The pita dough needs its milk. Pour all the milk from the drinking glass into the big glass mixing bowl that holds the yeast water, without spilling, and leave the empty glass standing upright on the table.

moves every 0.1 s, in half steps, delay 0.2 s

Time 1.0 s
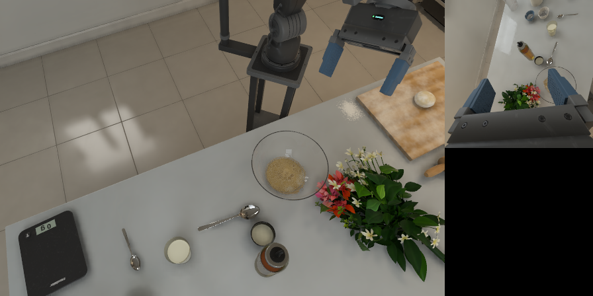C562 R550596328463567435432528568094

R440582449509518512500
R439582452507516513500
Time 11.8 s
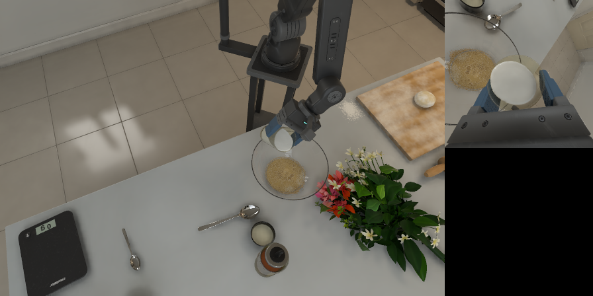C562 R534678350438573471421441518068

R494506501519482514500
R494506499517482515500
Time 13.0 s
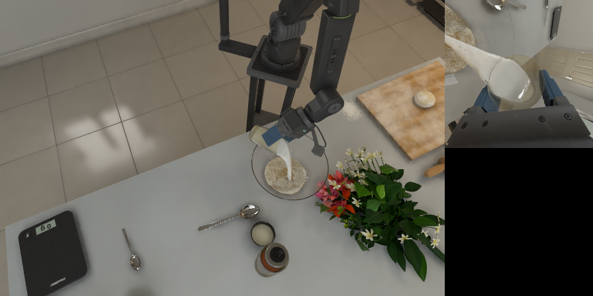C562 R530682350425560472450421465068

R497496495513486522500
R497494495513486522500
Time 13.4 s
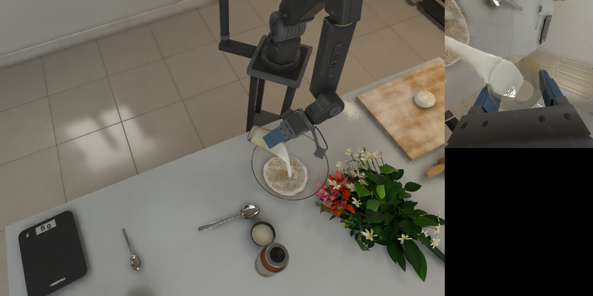C562 R529682349420551469467418453068

R499488494513484530500
R501486494513484530500
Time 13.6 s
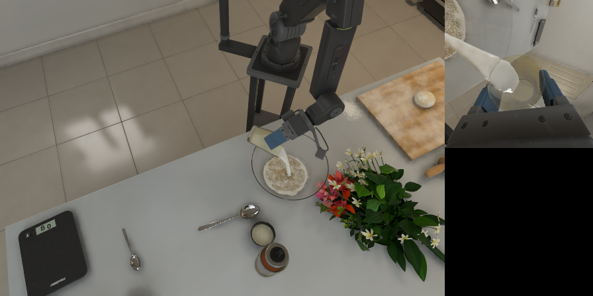C562 R528681348417545467476418447068

R501486494512486528500
R501486494510488527500
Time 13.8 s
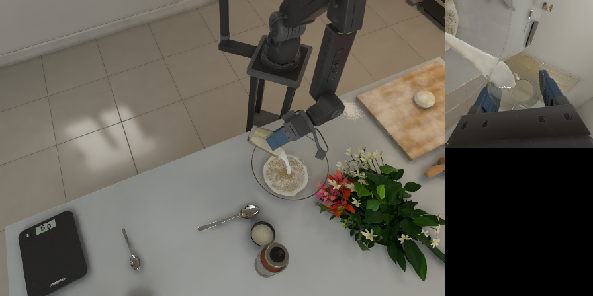C562 R528680348415540465486419443068

R501488496507490521500
R502492498503494514500
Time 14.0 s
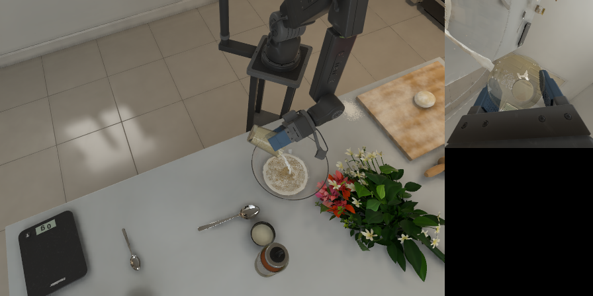C562 R528678347413530460500421438068

hold
R500498500500500502500
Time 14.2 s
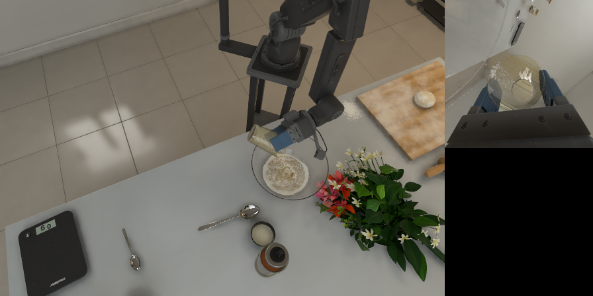C562 R529677346413524458509423436068

hold
hold
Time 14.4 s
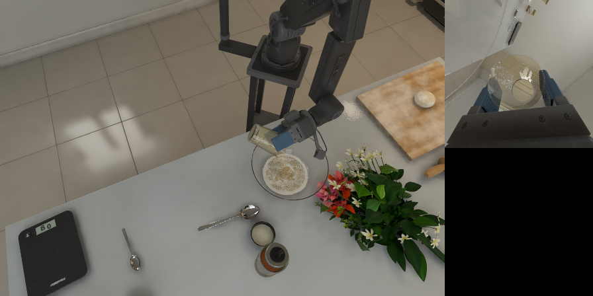C562 R529676346413522457512424436068

hold
hold
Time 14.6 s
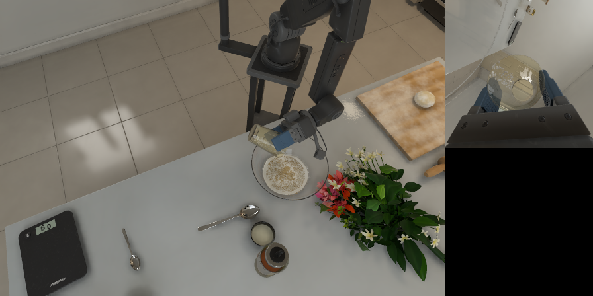C562 R529676346412522457512424436068

hold
hold
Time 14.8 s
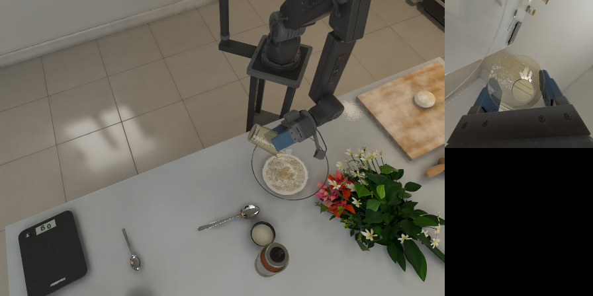C562 R529676346412522457512424436068

hold
hold
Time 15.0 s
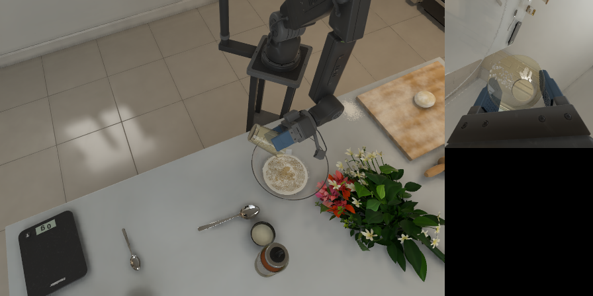C562 R529676346412522457512424436068

hold
hold
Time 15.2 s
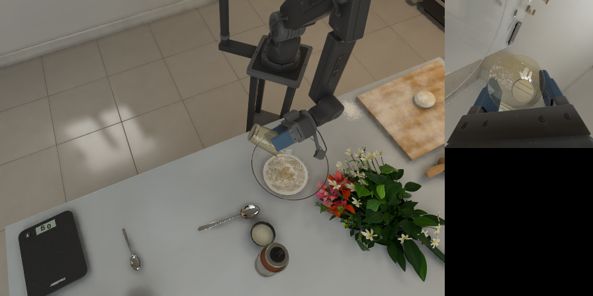C562 R529676346412522457512424436068

hold
R498502498499502496500
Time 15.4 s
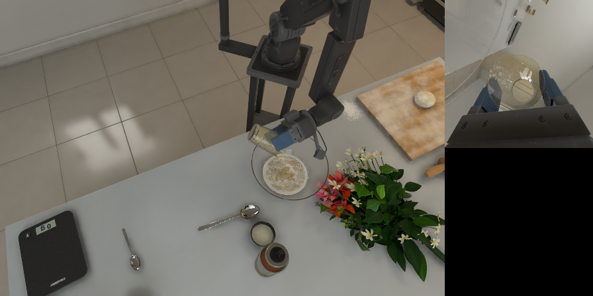C562 R529676346412522457512424436068

R497504497496504491500
R497504495494506483500
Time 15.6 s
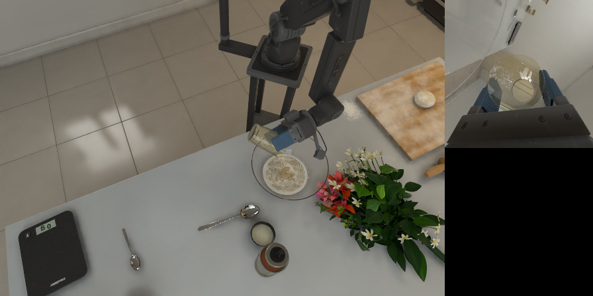C562 R529676346412522457512424436068

R496506493491508477500
R494508489488512472500
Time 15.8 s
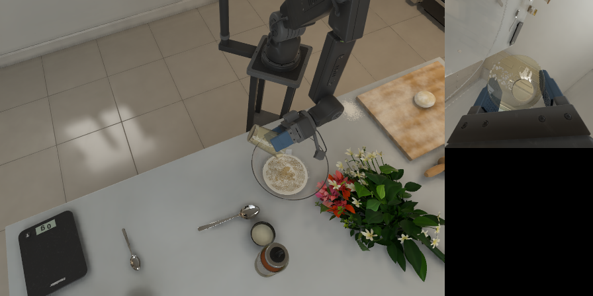C562 R528677346413525458508423437068

R493508487487514470500
R491508486487514468500
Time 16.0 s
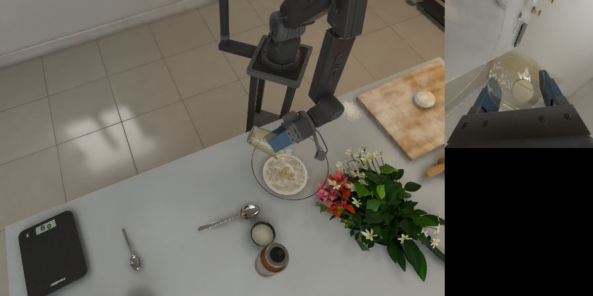C562 R528677345414531460500421439068

R490508482487514468500
R487506476486514470500
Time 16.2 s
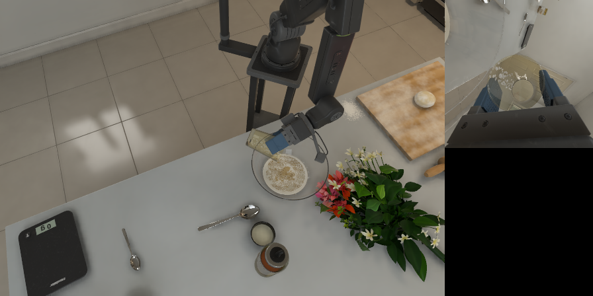C562 R527678344415537462491419442068

R482506475486516472500
R477506470484518473500
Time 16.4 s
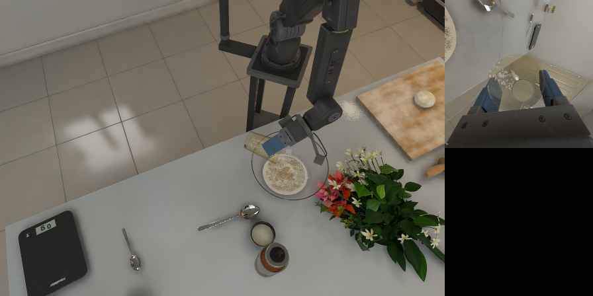C562 R526679342419547465475418448068

R474504467482518473500
R469506462480520474500
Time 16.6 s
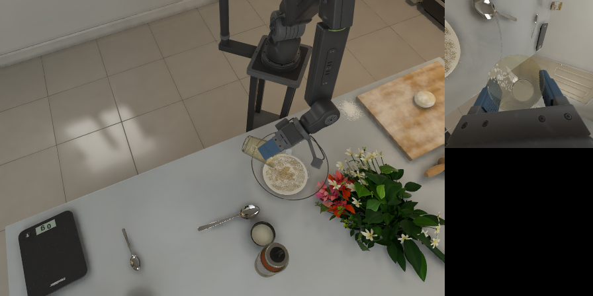C562 R524680339422554467463419455068

R465506460480520476500
R463510459481520477500
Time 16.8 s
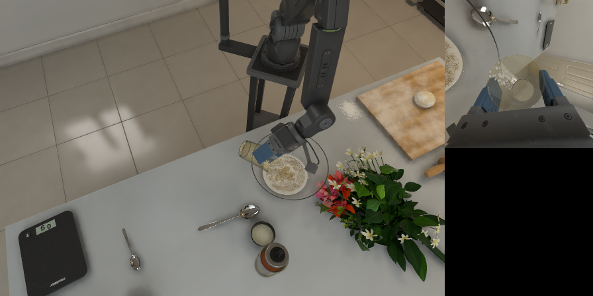C562 R521681336426559469452420463068

R460512457481520477500
R457514454479520478500
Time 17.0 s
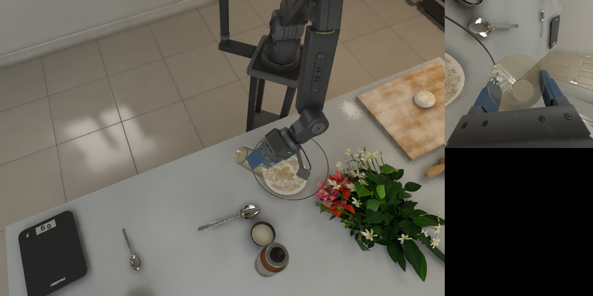C562 R517682331429564470442423473068

R457514454477520478500
R455518452477520480500
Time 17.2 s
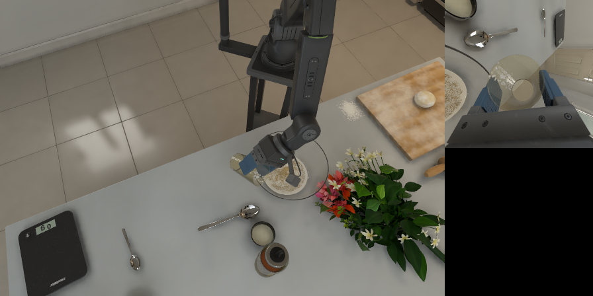C562 R513683327433568470434427483068

R453520453478522482500
R453520453476522483500
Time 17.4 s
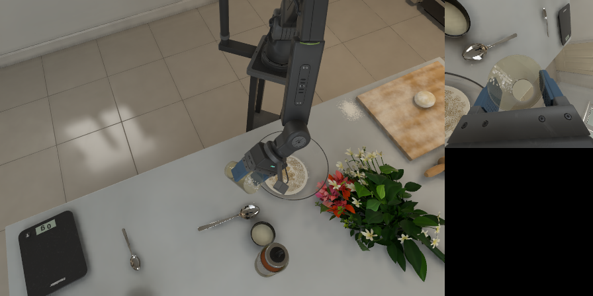C562 R508685322436571470427432494068

R453518451474522483500
R451518451474522485500
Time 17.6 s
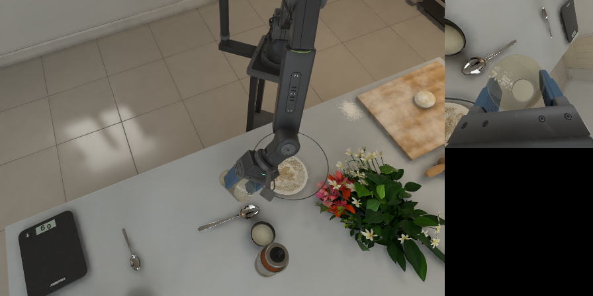C562 R503687316439573469423437506068

R451518451474520485500
R451518451473520487500
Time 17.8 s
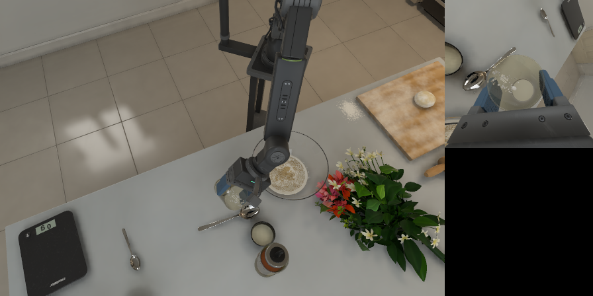C562 R498689311441574467420444518068

R451516451473522487500
R451516451473522489500
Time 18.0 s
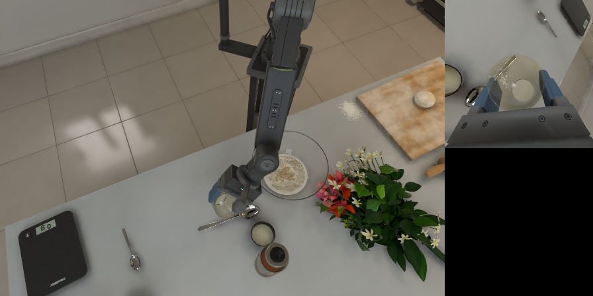C562 R493692306442574465418450530068

R451514451471522490500
R451512451469522490500
